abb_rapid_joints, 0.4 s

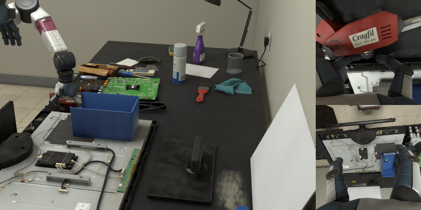R joints 169 11 56 83 -27 -90 -38, 490 -39 1207, 0 0 -100, 0 100 0, 126, tips 0 -75 145, 23 74 147, 0 74 147, -23 74 147. L joints 133 45 38 103 104 59 38, 564 307 814, -1 3 -100, 99 -12 -2, 31, tips 0 25 129, 23 -102 129, 0 -23 131, -23 -101 131. Torso joints 134. Camera 1206 -1347 1669, -14 89 -43, 99 16 2
T_ROB_R: MoveAbsJ [169.2,10.5,55.8,82.9,-27.1,-90.0,-38.4], vmax, fine, tool0;
T_ROB_R: g_MoveTo 126.1;
T_ROB_R: Set_thumb [0.0,-75.3,145.1];
T_ROB_R: Set_index [23.0,73.7,146.7];
T_ROB_R: Set_middle [0.0,73.7,146.7];
T_ROB_R: Set_ring [-23.0,73.7,146.7];
T_ROB_L: MoveAbsJ [133.3,44.8,38.5,103.0,104.3,58.5,37.9], vmax, fine, tool0;
T_ROB_L: g_MoveTo 30.9;
T_ROB_L: Set_thumb [0.0,25.4,129.0];
T_ROB_L: Set_index [23.0,-102.0,129.2];
T_ROB_L: Set_middle [0.0,-23.2,130.8];
T_ROB_L: Set_ring [-23.0,-100.7,130.9];
Set_torso [134.3];

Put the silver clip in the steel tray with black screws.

T_ROB_R: Set_index [23.0,73.6,146.8];
T_ROB_R: Set_middle [0.0,73.6,146.8];
T_ROB_R: Set_ring [-23.0,73.6,146.8];
T_ROB_L: MoveAbsJ [131.9,44.4,38.2,102.6,103.5,57.2,38.3], vmax, fine, tool0;
T_ROB_L: g_MoveTo 31.4;
T_ROB_L: Set_thumb [0.0,25.6,129.4];
T_ROB_L: Set_index [23.0,-102.3,129.0];
T_ROB_L: Set_middle [0.0,-23.9,130.9];
T_ROB_L: Set_ring [-23.0,-102.7,129.4];
